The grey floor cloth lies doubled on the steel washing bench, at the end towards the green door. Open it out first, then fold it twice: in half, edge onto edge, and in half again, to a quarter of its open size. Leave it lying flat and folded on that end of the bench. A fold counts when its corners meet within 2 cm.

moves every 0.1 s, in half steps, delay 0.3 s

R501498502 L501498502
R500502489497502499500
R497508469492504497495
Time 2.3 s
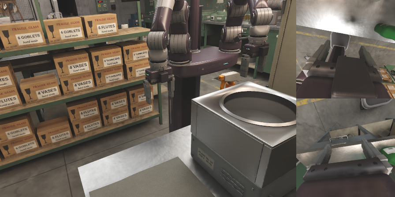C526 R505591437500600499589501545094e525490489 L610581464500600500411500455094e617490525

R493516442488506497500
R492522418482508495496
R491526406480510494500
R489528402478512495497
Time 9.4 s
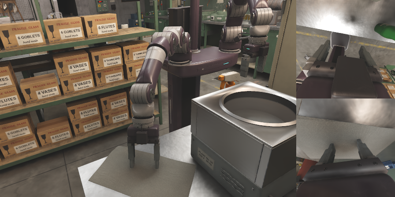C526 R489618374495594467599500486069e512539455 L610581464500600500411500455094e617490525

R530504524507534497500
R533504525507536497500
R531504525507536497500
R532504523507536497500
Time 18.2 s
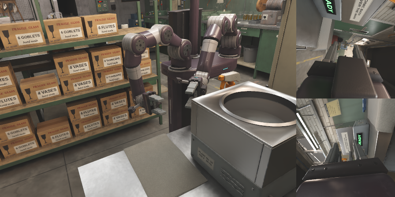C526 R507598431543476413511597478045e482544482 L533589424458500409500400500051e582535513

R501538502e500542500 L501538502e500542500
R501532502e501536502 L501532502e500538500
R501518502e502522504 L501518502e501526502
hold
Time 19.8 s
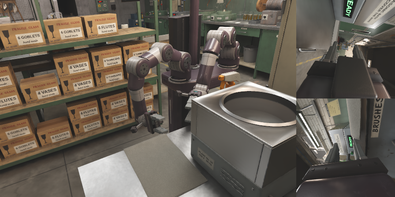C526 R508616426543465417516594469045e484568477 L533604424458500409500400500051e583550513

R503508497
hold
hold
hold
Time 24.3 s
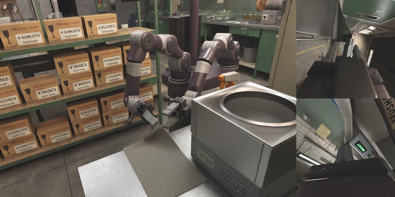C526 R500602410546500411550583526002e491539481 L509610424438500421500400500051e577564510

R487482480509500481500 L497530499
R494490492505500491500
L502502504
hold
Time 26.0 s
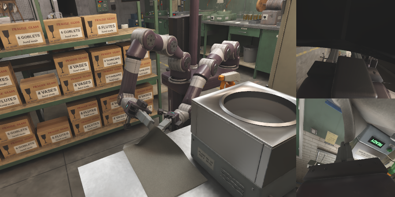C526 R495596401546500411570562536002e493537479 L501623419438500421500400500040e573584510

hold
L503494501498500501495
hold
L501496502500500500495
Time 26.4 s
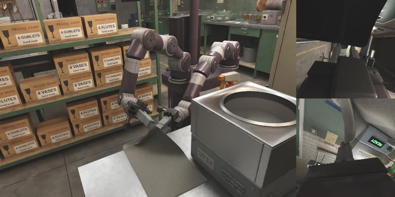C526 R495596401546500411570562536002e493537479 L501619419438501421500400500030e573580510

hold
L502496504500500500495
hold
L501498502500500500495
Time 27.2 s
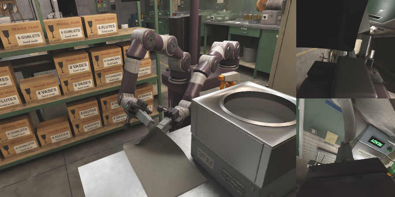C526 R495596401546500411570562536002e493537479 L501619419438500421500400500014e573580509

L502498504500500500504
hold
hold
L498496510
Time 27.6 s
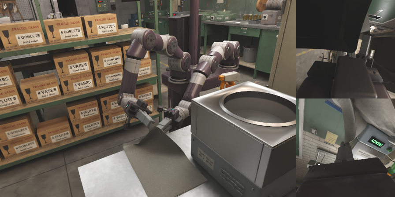C526 R495596401546500411570562536002e493537479 L501619419438500421500400500013e573580509

L493494519
L493492523
L495494522
L495492513
hold
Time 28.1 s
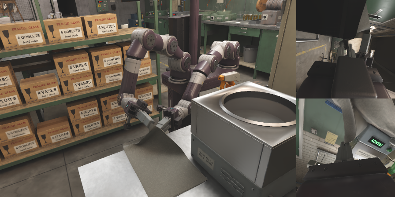C526 R495596401546500411570562536002e493537479 L500618421438500421500400500013e573579510

hold
hold
hold
R495486494503504488500 L504490500
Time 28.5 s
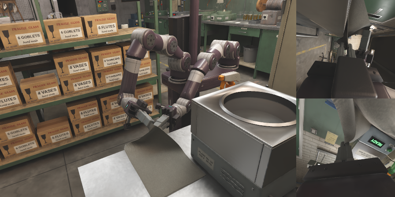C526 R495596401546500411570562536002e493537479 L499618423438500421500400500013e572577511

R486476484509508476500 L507484497
R481470478511510471500 L511478495
R479470477512512468500 L511478495500498500500
R478468475512512468500 L510476493
R478466475512512468500 L512476492
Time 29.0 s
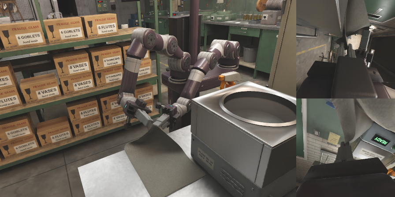C526 R494594399544499410576554536002e494536479 L499616422438500421500400500013e572575511

R479468477511512466500 L512476492
R479470477511512466500 L512478492500498500504
R478470475512512468500 L510478493
R475472474514510467500 L510476493500498500497
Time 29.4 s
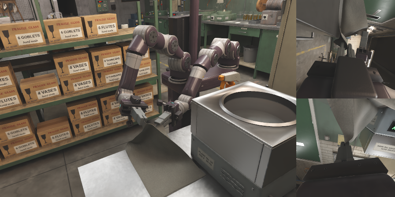C526 R489587393536498407589531533002e496533479 L502612421439500421500400500011e573571511

R474474472511508466500 L513476490
R474476472510504465500 L514476487500498500500
R475478469510502465500 L516478486
R474480468509502465500 L518478486500496500500
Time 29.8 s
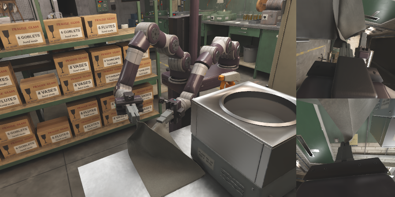C526 R484581387528500404596504528002e498531479 L504607419440500420500400500002e575568510

R474482468509502465500 L518478486500496500504
R473484468508500464500 L518478486500496500500
R473484468508500464500 L518478486
R472484467509502465500 L517480484500496500500
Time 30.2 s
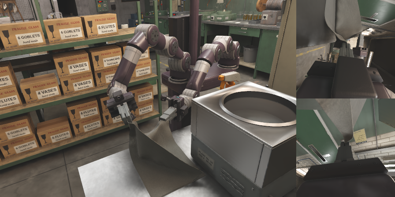C526 R478577380526500403594476525002e497533477 L507603415441500419500400500002e577565509

R474482466509502465500 L515480485
R473484468508502464500 L515480485498496501500
R473484470508502464500 L515478485498496501500
R475486469506502464500 L515480485500496500500
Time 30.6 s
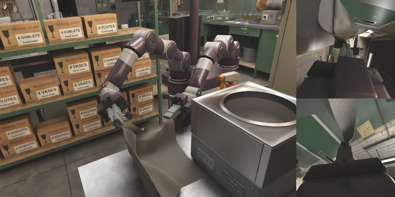C526 R472574372526500404584450523002e494539474 L511599411443500418500400500003e578563508

R479488472503504463500 L513482485500496500500
R483490477501508464500 L511484486500496500500
R484492479501508464500 L511486486500496500500
R484492479501508464500 L511484486500496500500
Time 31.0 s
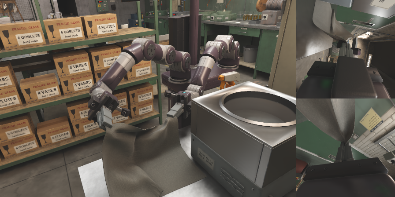C526 R466571364526499403567428518002e492547471 L514595407446500416500400500003e580562507

R484492479501508464500 L509484487500496500500
R484492479500508465500 L511484486500496500500
R485492481500508465500 L511484486498496501500
R486492484499508470500 L510488489498496501500
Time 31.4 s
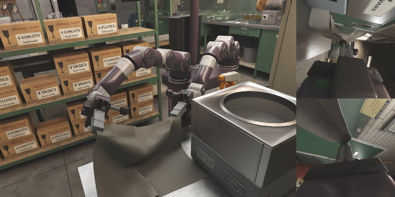C526 R462569358520495402546412514002e491554468 L516592403448500415500400500003e581562506

R492492493499504483500 L506492495
R498494501499502494500 L503494501500498500500
hold
hold
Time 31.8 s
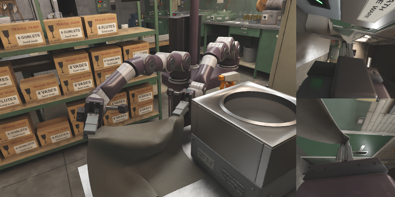C526 R458568353513492401522403511002e492561465 L518589399451500413500400500003e581563505

R504498505
hold
L502498504
hold
R499500507 L500500504
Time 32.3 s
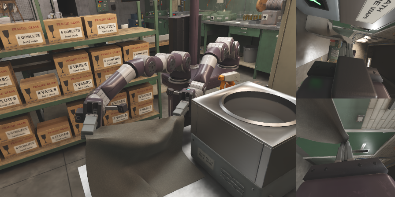C526 R458568352512491401520403511002e492562465 L518589399451500413500400500003e581564505

R487512515504500498500 L497504508500502500500
R474528525505500496500 L493510514500504500500
R460544538508502494500 L487518519500506500500
R452556544510502493500 L480524524500506500500
R449558547510502493500 L478528530500506500500
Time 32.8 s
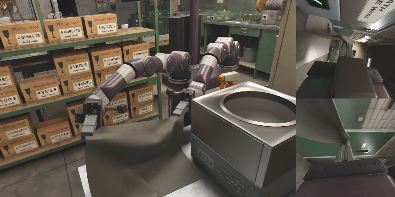C526 R456570353512492401519402510002e491563465 L517590399451500413500400500003e581564505

R450562549507504492500 L474532536500508500500
R452564550503504492500 L471534544500510500500
R455564551501506493500 L469538549500508500500
R457564550499506494500 L468540551500508500500
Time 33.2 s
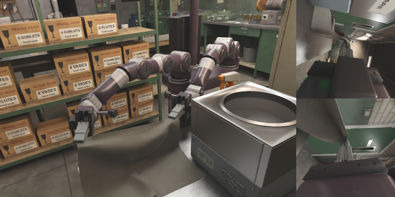C526 R446582361511499401515401503002e485567469 L513595404447500415500400500003e579566506

R458564547499506494500 L472542550500508500500
R466564542499508494500 L476540544500508500500
R475558537500508491500 L481540537500506500500
R481556535500508491500 L486540533500504500500
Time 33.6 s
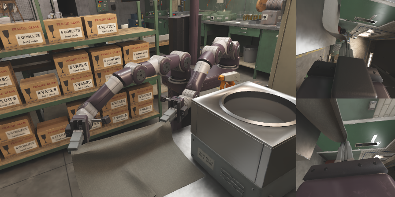C526 R436596371508500400509400501002e480574474 L506604413442500419500400500003e576568509

R483554532499508494500 L488536532500504500500
R488546527500506496500 L490530526
R489532520500506496500 L494524520500502500500
R496516511 L499512513
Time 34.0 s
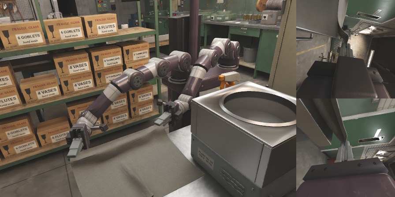C526 R429610380504500400503400500002e476582478 L500613421438500421500400500003e573573511

hold
hold
hold
R500476500499498503500 L503480503
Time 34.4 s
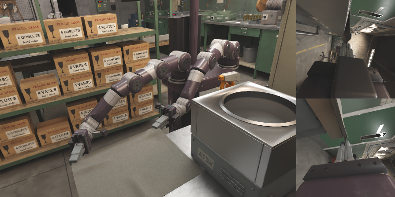C526 R427619384501500400500400500002e475587480 L498618425437500422500400500003e572576512

R500454500500496504500 L505460502
R501428502501494506500 L505434502502500499500
R501410502501492508500 L505414502504500498500
R500400500502490510500 L505404502503500497500
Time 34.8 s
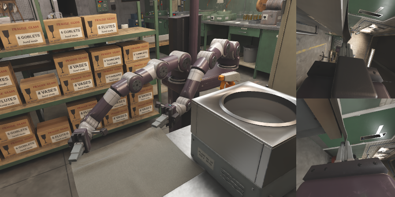C526 R427616384502500400501400500002e475586480 L498615425437500422500400500003e572575512

R498398501502492510500 L505402502503500497500
R499398503501496508500 L505402502
R500396504501502506500 L505400502502500499500
R500396504501504506500 L506398504502500499500
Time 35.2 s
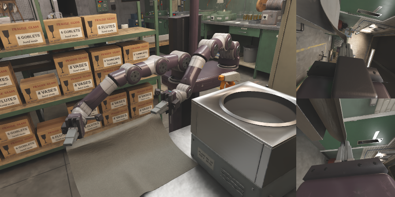C526 R427598384509502400507400499002e474576481 L498598424437503423498400498003e573561513

R499396503501504506500 L506398504502500499500
R499398503502506505500 L506400504
R499398503501506506500 L506400504501500497500
R499398503501506506500 L506400504503500497500
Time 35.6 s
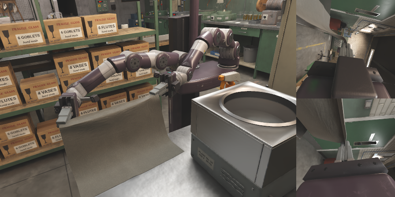C526 R426577385509503400512401498002e475561482 L498577424437504423497400497003e576547517

R499402503501506506500 L506402504
R499420503500506504500 L506420504
R499442503 L506444504
R500468500 L506468504
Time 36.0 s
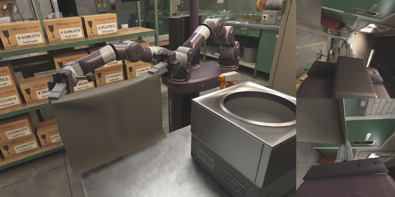C526 R426556385506505400516401496002e478550484 L498557424437507423496400495003e579537520

L506484504
hold
R503496501501502502500
hold
